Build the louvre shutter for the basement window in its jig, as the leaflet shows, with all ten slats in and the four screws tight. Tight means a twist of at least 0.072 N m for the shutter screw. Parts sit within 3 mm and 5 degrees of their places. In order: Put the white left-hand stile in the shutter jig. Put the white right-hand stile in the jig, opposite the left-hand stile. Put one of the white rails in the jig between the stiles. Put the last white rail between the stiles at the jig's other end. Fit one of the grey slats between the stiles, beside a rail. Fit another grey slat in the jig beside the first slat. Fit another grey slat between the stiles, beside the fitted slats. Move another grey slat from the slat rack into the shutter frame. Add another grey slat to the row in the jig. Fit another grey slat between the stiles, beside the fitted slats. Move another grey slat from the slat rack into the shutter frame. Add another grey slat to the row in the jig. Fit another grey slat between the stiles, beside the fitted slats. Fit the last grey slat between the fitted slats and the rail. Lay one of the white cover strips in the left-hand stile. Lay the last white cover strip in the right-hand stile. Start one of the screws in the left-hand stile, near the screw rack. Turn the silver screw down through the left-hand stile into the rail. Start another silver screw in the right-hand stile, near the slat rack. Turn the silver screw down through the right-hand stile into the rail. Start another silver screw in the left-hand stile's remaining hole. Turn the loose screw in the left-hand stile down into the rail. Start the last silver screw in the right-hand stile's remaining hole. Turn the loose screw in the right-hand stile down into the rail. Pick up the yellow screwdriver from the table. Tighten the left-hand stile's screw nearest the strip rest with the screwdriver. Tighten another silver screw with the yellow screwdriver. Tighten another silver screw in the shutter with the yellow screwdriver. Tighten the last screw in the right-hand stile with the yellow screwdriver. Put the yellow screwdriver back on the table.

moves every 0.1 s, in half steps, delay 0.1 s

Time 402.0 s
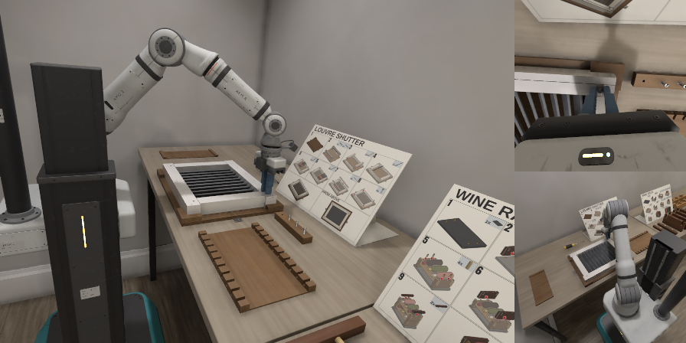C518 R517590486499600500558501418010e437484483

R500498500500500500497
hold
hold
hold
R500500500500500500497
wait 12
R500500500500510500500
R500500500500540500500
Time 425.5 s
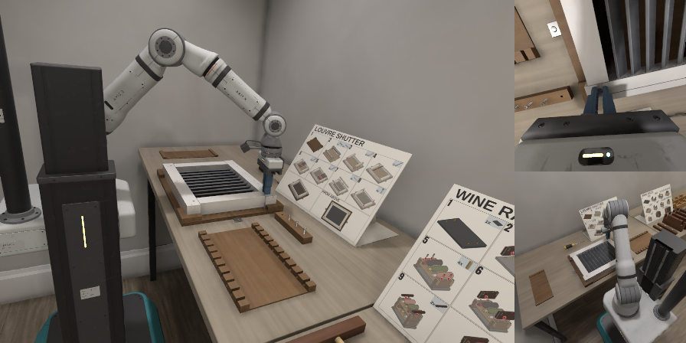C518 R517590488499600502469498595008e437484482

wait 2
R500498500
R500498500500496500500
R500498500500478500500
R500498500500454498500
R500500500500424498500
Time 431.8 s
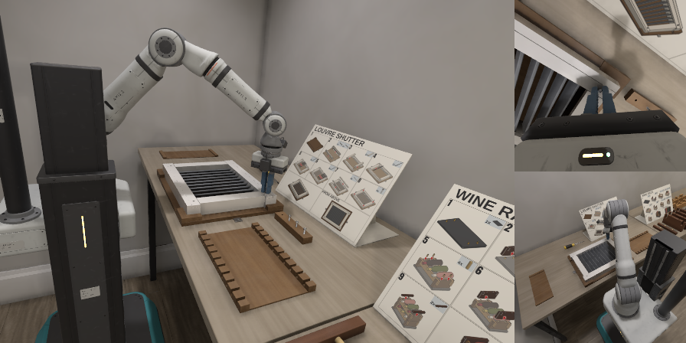C518 R517590487499600502589501455008e437484482

R502500500498574500500
R500500498498576500500
R500500500500576500500
R500500500500576500500
R500500500500576502500
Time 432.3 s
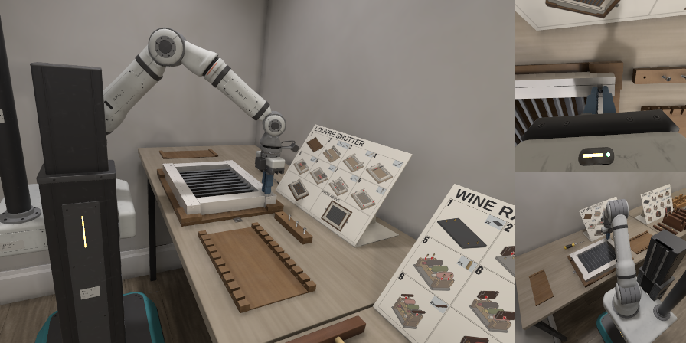C518 R517590486500600501543501410008e437484483

R500500500500574502500
R500498500500574502500
R498498500498576500500
R498498500498576500500
R500500500500576500500
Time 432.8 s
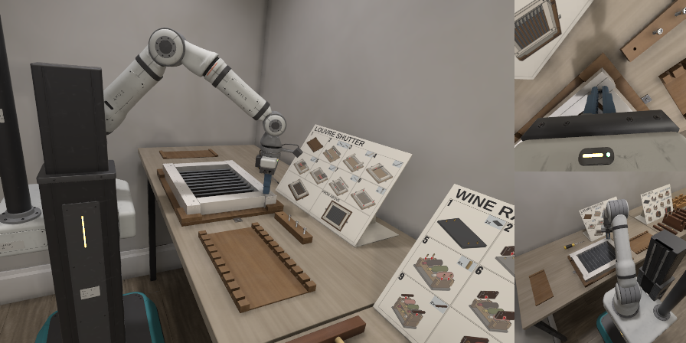C518 R517590486500600501483501401008e437484483

R500500500502576502500
R500500500500576502500
R500498500500576500500
R500498502500576500500
R500498502500576500500
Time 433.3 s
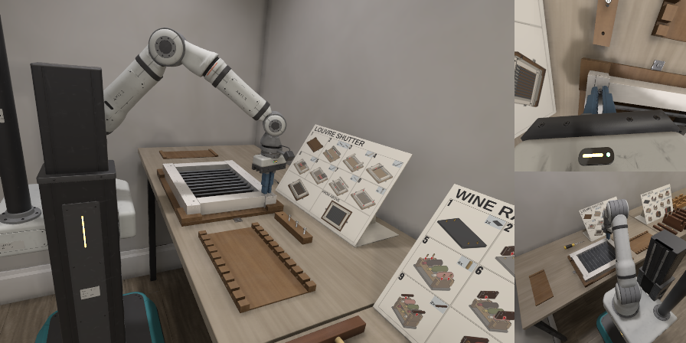C518 R516590487499600501425500434008e437484482

R500500500500576502500
R500500500500576500500
R500500500500576500500
R500498502498574500500
R502498502498576502500
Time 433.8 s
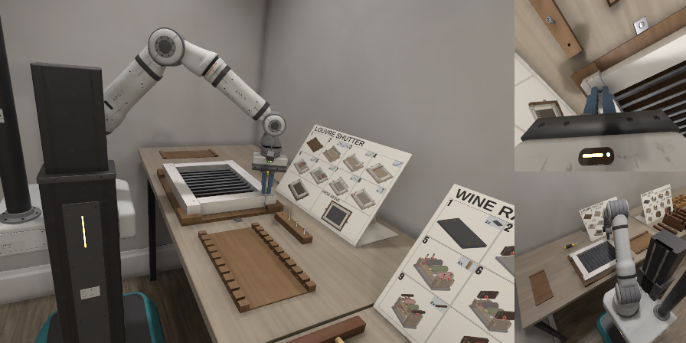C518 R516590487500600501400500503008e437484482

R502500500500576500500
R502500500500576500500
R502500500500576500500
R500500500500576500500
R500500500500576500500
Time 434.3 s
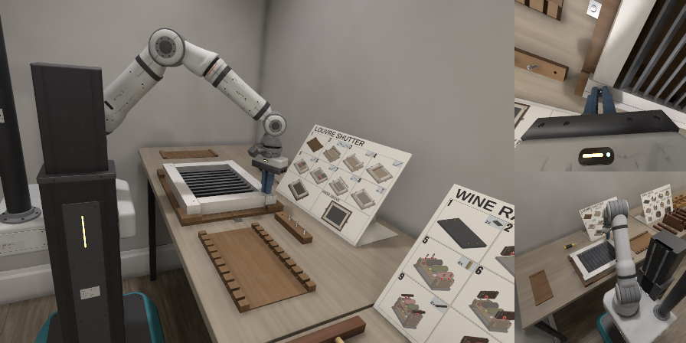C518 R517590488499600501424498565008e437484483

R500500498498572500500
R500500500498560502500
R500500500500544500500
R500500500500524500500
hold
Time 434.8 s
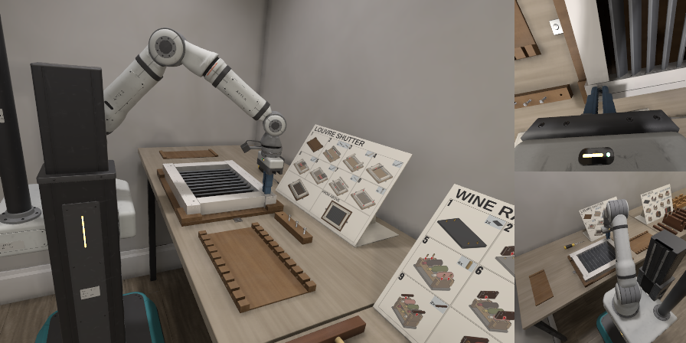C518 R517590488500600502467498594008e437484483

hold
R500500500500500500515
R500500500500500500507
hold
hold
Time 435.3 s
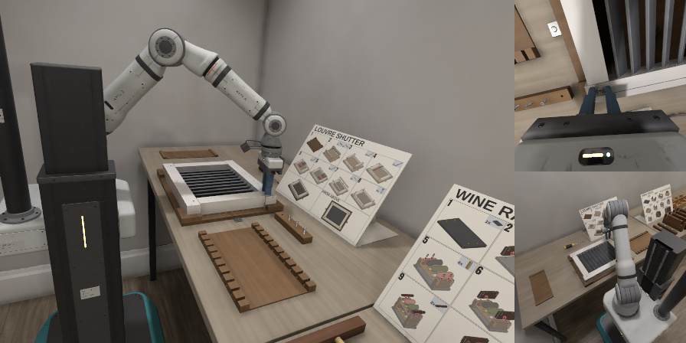C518 R517590488499600501469499595014e437484483

R500498500500496500500
R500498500500478500500
R500498500500454500500
R500500500500422500500
R500500500502398498500
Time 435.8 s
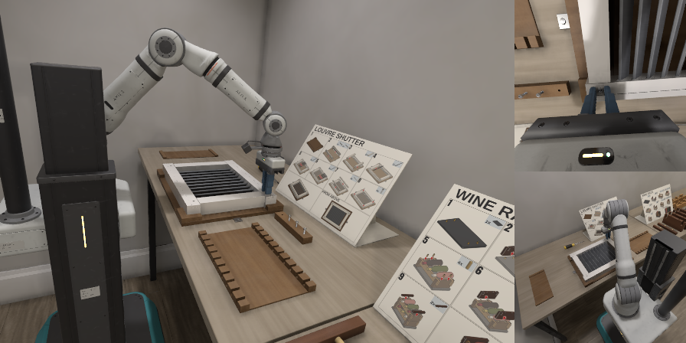C518 R517590488499600501448499586015e437484483

R498500500502388498500
R498500500500386498500
R500500500500386500500
R500500500500386500500
R500500500502386500500
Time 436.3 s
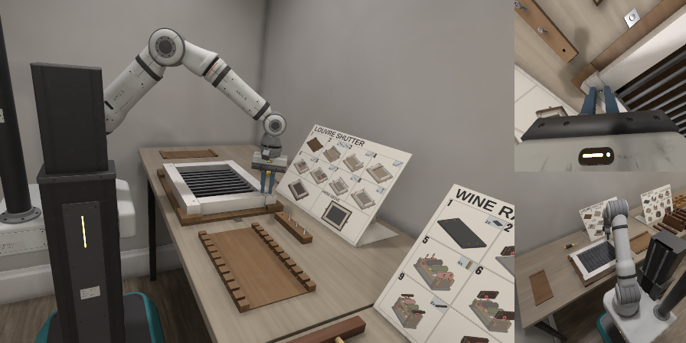C518 R517590487499600501400499503015e437484483

R500500502502386498500
R500500500502386498500
R500500500500386498500
R500498500500386498500
R500500500500386500500
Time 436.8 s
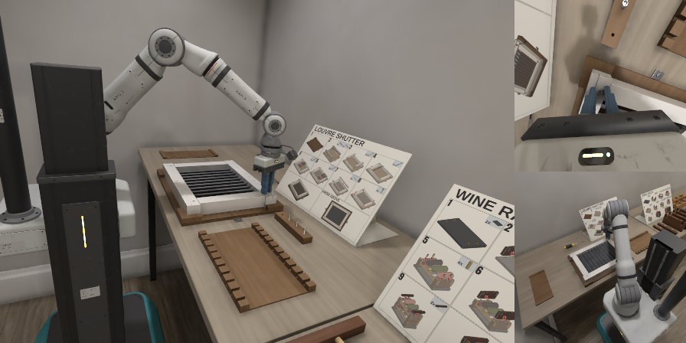C518 R517590487500600501446501416015e437484482

R500500500500386500500
R500500500500386498500
R500498500502386498500
R498498500500386500500
R500500500500386500500
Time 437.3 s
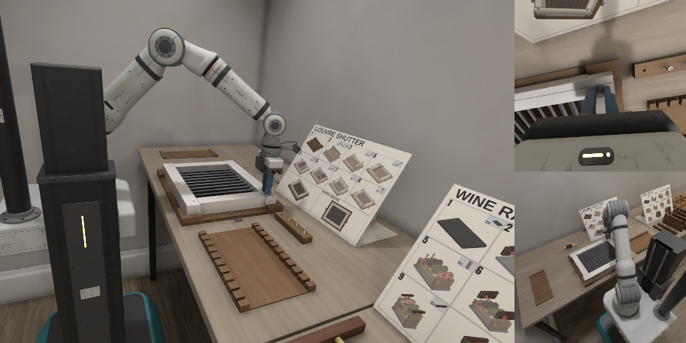C518 R517590486500600502543501410015e437484482

R500500502500386498500
R500500500502386498500
R500500500502384498500
R500500500500386498500
R498500500500386498500
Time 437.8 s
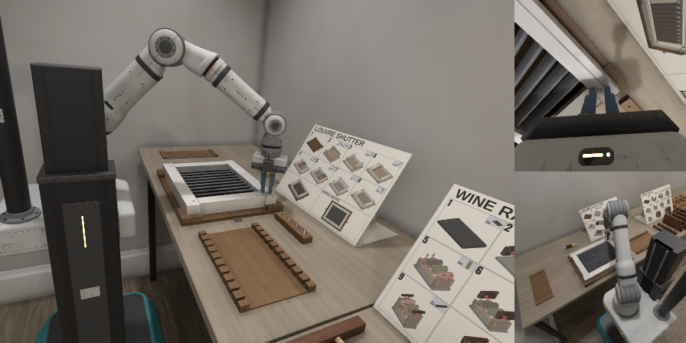C518 R518590487500600502600500490015e437484482

R498498500500386498500
R500500500500386500500
R500500500500386500500
R500500500502390500500
R500498500502408498500
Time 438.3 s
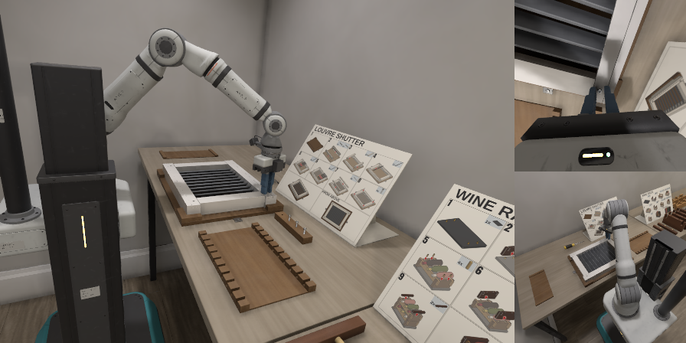C518 R518590488499600501561500579015e437484483

R500500500502432498500
R500500502500462500500
R500500500
hold
R500500500500502498485
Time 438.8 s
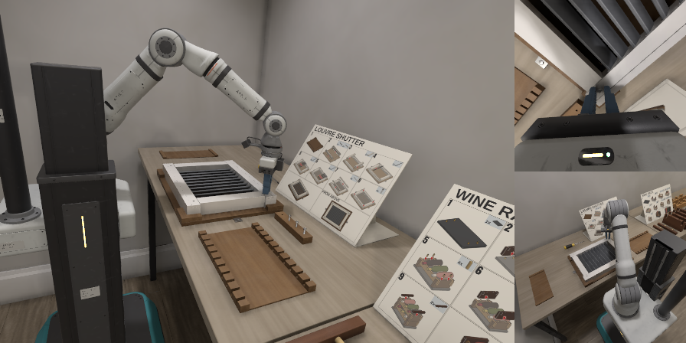C518 R518590488499600501523499597015e437484483

hold
R500498500500500500500
hold
hold
hold
R500500500500508500500
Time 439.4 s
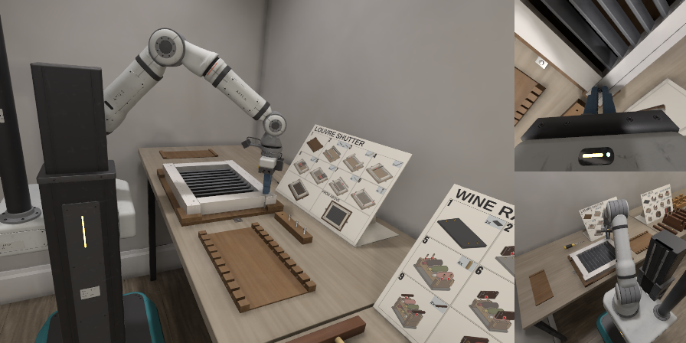C518 R518590488499600501524499597007e437484483

R500500500500516500500
R500500500500526500500
R500500500500532500500
R498500500500534500500
R498500502500536500500
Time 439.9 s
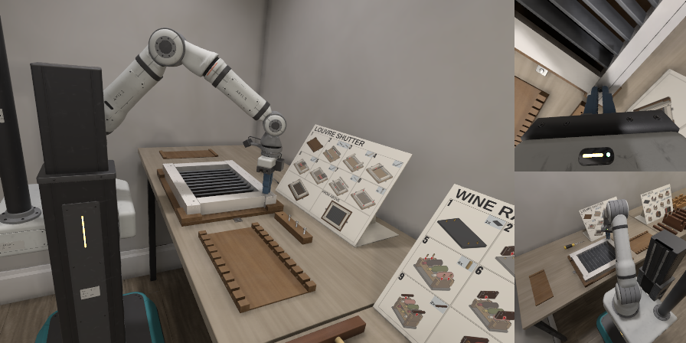C518 R518590487499600501540499592008e437484483

R500500502500536500500
R500498502500536502500
R500498502500536502500
R500500500500492500500
hold
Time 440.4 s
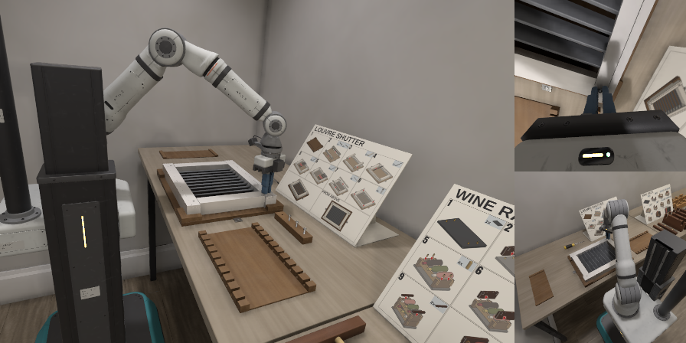C518 R518590487499600501567500575008e437484483

hold
hold
hold
R500500500500500498514
R500500500500500498507
R500500500500500500500
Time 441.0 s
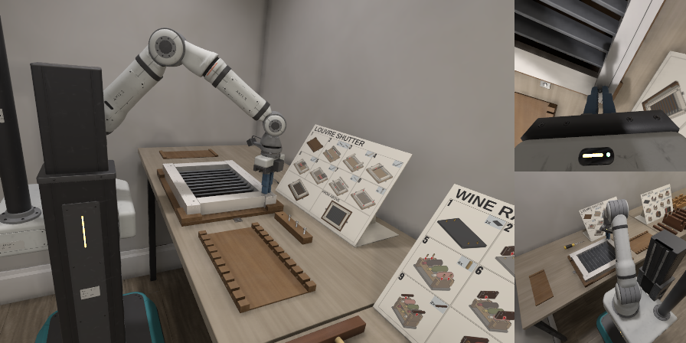C518 R518590487500600501559499581007e437484483

hold
R500496500500500500504
R500482500
R501468496
R508456486
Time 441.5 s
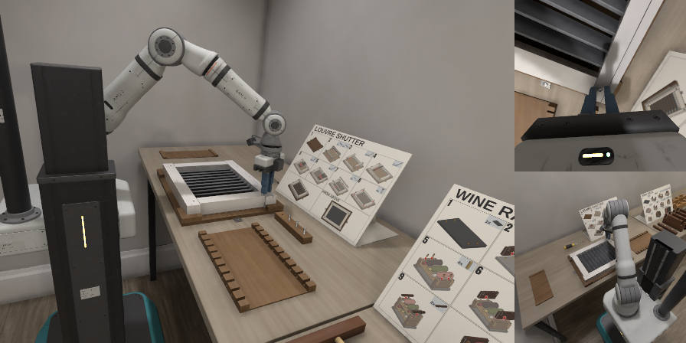C518 R518590487500600501559499581014e437483483

R515454473
R528468452500498500500
R539484436
R547498424498498500500
R549504424
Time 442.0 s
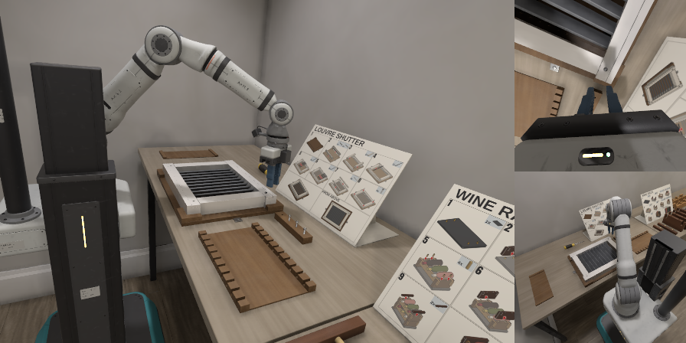C518 R523580478500600501558499581022e437484478

R544516429500498498500
R540528438
R530540452
R523546467
R515542479
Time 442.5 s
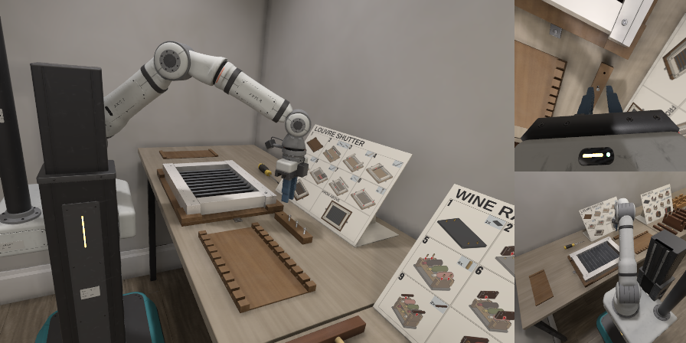C518 R533585461500600501557499582022e446493470

R510532486
R505516493
hold
hold
hold
R500500500
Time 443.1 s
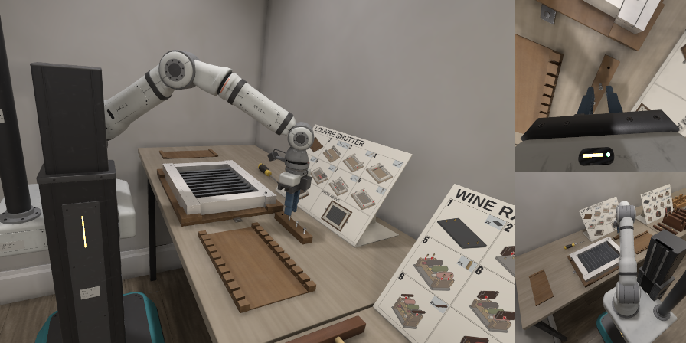C518 R536592457501600501557499582022e449498468

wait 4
R500502500500500500495
hold
R500506502
R498506502
R498510502
R500508502
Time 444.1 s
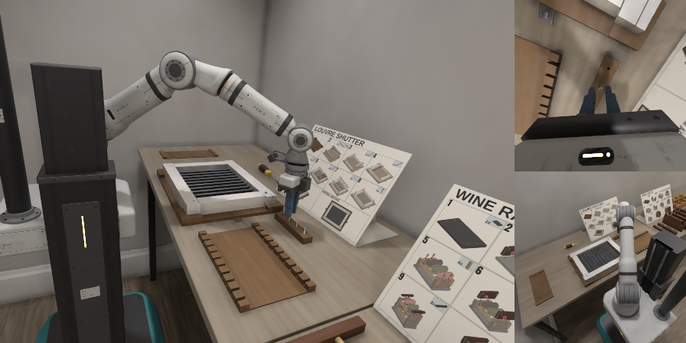C518 R536593458501600501557499582017e450498468

R500510502
R500508500
hold
R500502500
hold
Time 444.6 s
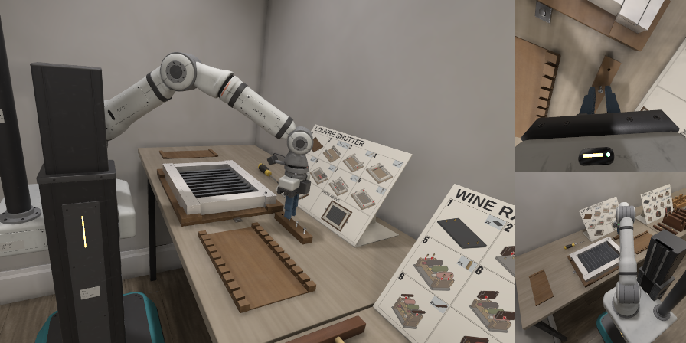C518 R536595458501600501557499582017e450499468

hold
hold
R500500500
hold
hold
hold
hold
R500500500500500500483
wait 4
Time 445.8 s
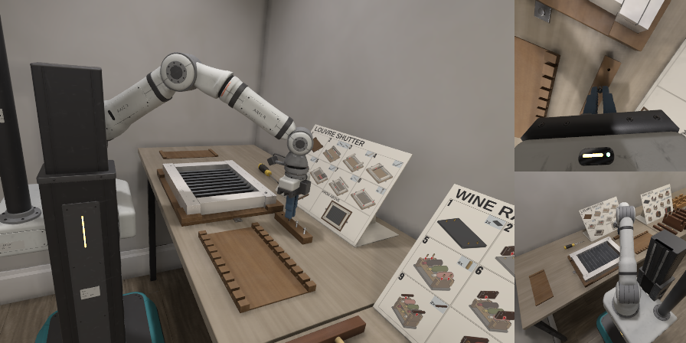C518 R536596458501600501557499582008e450499468

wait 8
R498490502
R498480502
R500474500
R500474500
R498470500
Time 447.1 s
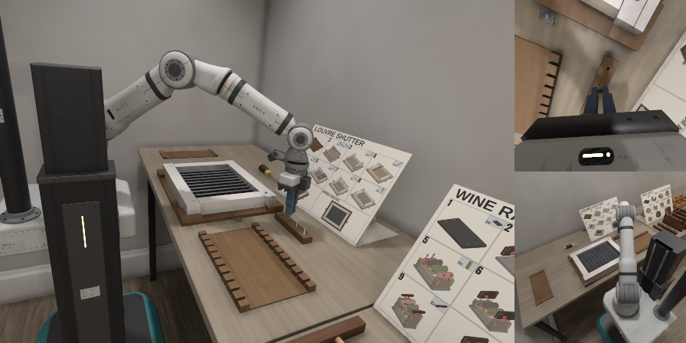C518 R536592458501600501557499582008e449498469

R494462501
R486452501
R478444500
R459448499
R439464501
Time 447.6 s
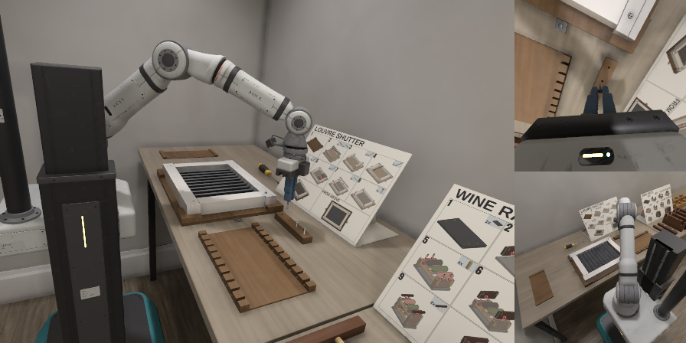C518 R532580458501600501557499582008e445492469

R421482502
R413492502
R411498500
R411498500498500502500
R411498500
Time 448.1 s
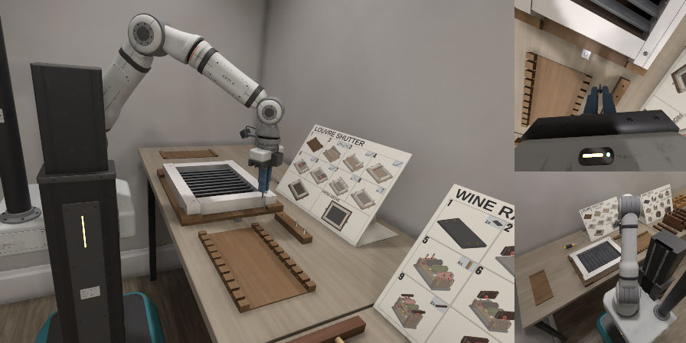C518 R511577458501600501557499582008e429478470

R409496500
R409496500
R409496502
R409498502
R409498502
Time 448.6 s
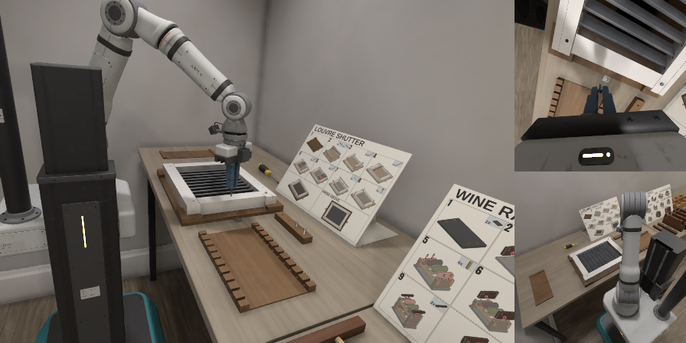C518 R488576459500600500557500582008e412468472

R411498500
R414500499
R429512501
R445524502
R464530501
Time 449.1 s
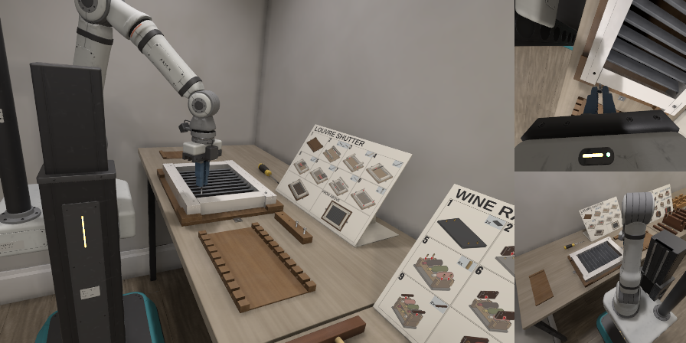C518 R467578460500600500557500582008e395462474

R478526500500498500500
R490516500
hold
hold
hold
hold
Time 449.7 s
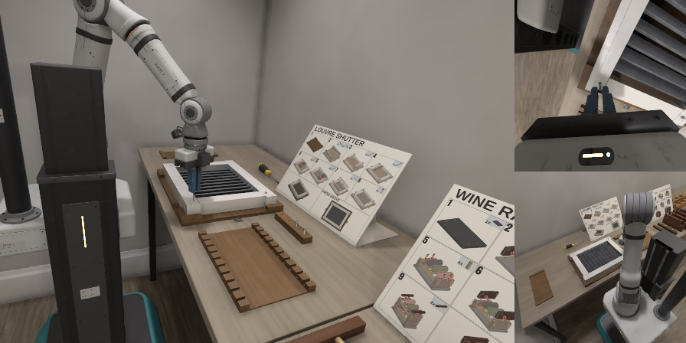C518 R463582460500600500556500583008e394461474

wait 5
R498502500
hold
R500504500
R500504502
R500504502
R498504500
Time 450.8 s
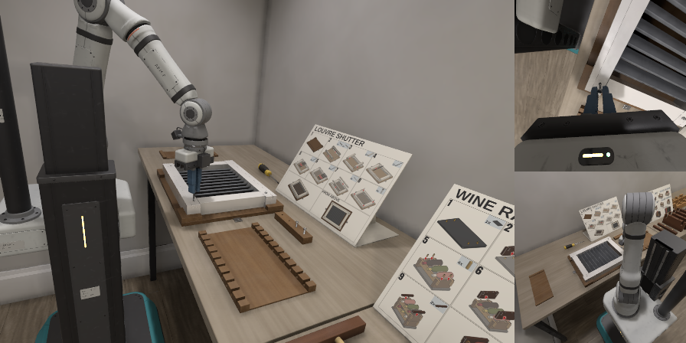C518 R463583460500600500556500583008e394462474

hold
R500504500
R500506500
R500508500
R498508500
